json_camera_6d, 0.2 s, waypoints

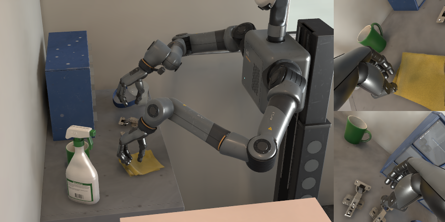R -137 -38 2006, -3 88 47, -98 7 -19, 26, tips 17 25 123, 25 68 124, 6 68 125, -14 68 121. L -111 161 1796, 7 90 42, 98 1 -19, 19, tips 16 -29 124, 25 -65 124, 6 -65 124, -14 -65 121. Camera 1054, 0 -88 -47
{"right": {"position": [-0.137, -0.038, 2.006], "rotation": [0.203, 0.464, -0.862, -0.979, 0.067, -0.194], "gripper": 0.026, "thumb": [0.017, 0.025, 0.123], "index": [0.025, 0.068, 0.124], "middle": [0.006, 0.068, 0.125], "ring": [-0.014, 0.068, 0.121]}, "left": {"position": [-0.111, 0.161, 1.796], "rotation": [0.177, -0.426, 0.887, 0.982, 0.010, -0.190], "gripper": 0.019, "thumb": [0.016, -0.029, 0.124], "index": [0.025, -0.065, 0.124], "middle": [0.006, -0.065, 0.124], "ring": [-0.014, -0.065, 0.121]}}

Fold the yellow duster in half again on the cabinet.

{"right": {"position": [-0.137, -0.038, 2.006], "rotation": [0.203, 0.465, -0.862, -0.979, 0.067, -0.194], "gripper": 0.027, "thumb": [0.017, 0.026, 0.124], "index": [0.026, 0.069, 0.125], "middle": [0.006, 0.068, 0.125], "ring": [-0.015, 0.068, 0.121]}, "left": {"position": [-0.111, 0.173, 1.790], "rotation": [0.029, -0.449, 0.893, 0.999, -0.021, -0.043], "gripper": 0.019, "thumb": [0.016, -0.029, 0.124], "index": [0.025, -0.065, 0.125], "middle": [0.006, -0.065, 0.124], "ring": [-0.014, -0.065, 0.121]}}
